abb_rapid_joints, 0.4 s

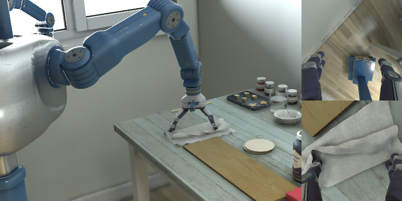R joints 123 37 87 -35 -34 -105, 528 -450 14, 0 -1 -100, -21 98 -1, 126, tips 0 -81 142, 12 95 135, -12 87 139. L joints 127 0 66 0 -60 90, 659 225 186, 0 0 -100, 0 -100 0, 126, tips 0 75 145, 12 -74 147, -12 -74 147. Torso joints 687. Camera -1117 -874 759, 88 32 -34, 31 -95 -8
T_ROB_R: MoveAbsJ [122.6,36.7,86.6,-35.0,-34.0,-104.7], vmax, fine, tool0;
T_ROB_R: g_MoveTo 126.1;
T_ROB_R: Set_thumb [0.0,-80.9,142.1];
T_ROB_R: Set_index [11.5,94.5,135.0];
T_ROB_R: Set_middle [-11.5,87.3,138.7];
T_ROB_L: MoveAbsJ [127.4,0.0,66.3,-0.1,-60.0,90.1], vmax, fine, tool0;
T_ROB_L: g_MoveTo 126.1;
T_ROB_L: Set_thumb [0.0,75.2,145.4];
T_ROB_L: Set_index [11.5,-74.1,146.5];
T_ROB_L: Set_middle [-11.5,-74.1,146.5];
Set_torso [686.8];

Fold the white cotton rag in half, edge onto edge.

T_ROB_R: MoveAbsJ [122.4,37.0,85.9,-35.0,-34.3,-105.3], vmax, fine, tool0;
T_ROB_R: Set_thumb [0.0,-75.6,144.9];
T_ROB_R: Set_index [11.5,74.4,146.1];
T_ROB_R: Set_middle [-11.5,74.2,146.1];
T_ROB_L: MoveAbsJ [127.3,-0.1,66.2,-0.1,-60.1,90.2], vmax, fine, tool0;
